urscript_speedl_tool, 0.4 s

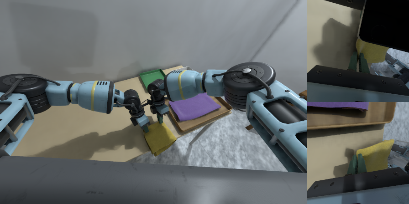R 40 529 281, 11 94 -33, 50 -34 -79, 4. L -40 531 230, 26 94 -24, 50 -34 -80, 8. Base. Head 3 52. Camera 564, 0 78 62, 100 0 0

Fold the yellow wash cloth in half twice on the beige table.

speedl(in_tool([-0.002, -0.062, -0.018, 0.00, 0.03, -0.08]), a=5) # right
rq_move(243) # right
speedl(in_tool([0.001, -0.052, -0.021, 0.01, 0.02, -0.08]), a=5) # left
rq_move(240) # left
set_base([0.000, 0.000, 0.000])
set_head([0.00, 0.00])
